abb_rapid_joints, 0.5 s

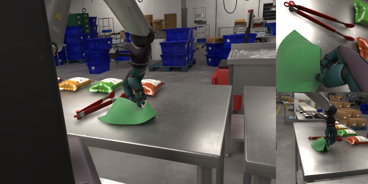R joints 52 31 2 99 21 45 -80, 385 -322 38, -32 -10 -94, 91 25 -33, 4, tips 15 36 125, 21 57 126, 4 54 125, -13 48 122, -27 51 109. Torso joints 677. Camera -332 -66 297, 90 -33 -27, -36 -93 -7
MoveAbsJ [51.6,30.7,2.2,98.6,21.2,44.7,-80.1], vmax, fine, tool0;
g_MoveTo 4.5;
Set_thumb [15.3,35.8,125.0];
Set_index [21.4,56.9,125.8];
Set_middle [4.0,53.6,125.1];
Set_ring [-12.9,48.3,121.9];
Set_little [-27.2,51.1,109.4];
Set_torso [676.9];

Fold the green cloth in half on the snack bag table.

MoveAbsJ [62.7,16.6,12.1,108.0,35.1,41.1,-104.2], vmax, fine, tool0;
g_MoveTo 0.0;
Set_thumb [15.2,38.1,123.9];
Set_index [21.1,54.5,125.2];
Set_middle [4.0,53.3,124.9];
Set_ring [-12.9,48.2,121.9];
Set_little [-27.1,51.5,109.4];
